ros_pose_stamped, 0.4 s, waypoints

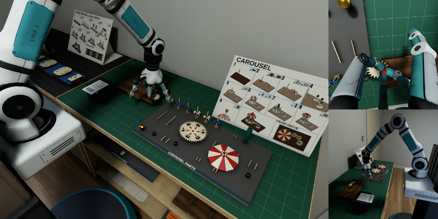R 545 -60 84, -4 8 -100, 84 54 1, 6, tips 0 -10 132, 89 -29 145, 7 9 133, -7 9 132, -93 -30 144. Base. Camera -31 -570 644, 61 45 -65, 60 -80 1
pose: {position: {x: 0.5451, y: -0.0597, z: 0.0839}, orientation: {x: -0.479, y: -0.877, z: -0.027, w: 0.038}}
gripper: {position: 0.0061}
thumb: {thumb_x: 0.0000, thumb_y: -0.0104, thumb_z: 0.1323}
index: {index_x: 0.0890, index_y: -0.0289, index_z: 0.1450}
middle: {middle_x: 0.0069, middle_y: 0.0094, middle_z: 0.1326}
ring: {ring_x: -0.0066, ring_y: 0.0090, ring_z: 0.1323}
little: {little_x: -0.0933, little_y: -0.0303, little_z: 0.1439}
base: {forward: 0.0000, left: 0.0000, turn_left: 0.000}

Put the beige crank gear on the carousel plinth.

pose: {position: {x: 0.5957, y: -0.0100, z: 0.0815}, orientation: {x: -0.699, y: -0.711, z: -0.060, w: 0.045}}
gripper: {position: 0.0000}
thumb: {thumb_x: 0.0000, thumb_y: -0.0016, thumb_z: 0.1252}
index: {index_x: 0.0887, index_y: -0.0288, index_z: 0.1452}
middle: {middle_x: 0.0019, middle_y: 0.0015, middle_z: 0.1257}
ring: {ring_x: -0.0017, ring_y: 0.0019, ring_z: 0.1262}
little: {little_x: -0.0901, little_y: -0.0289, little_z: 0.1451}
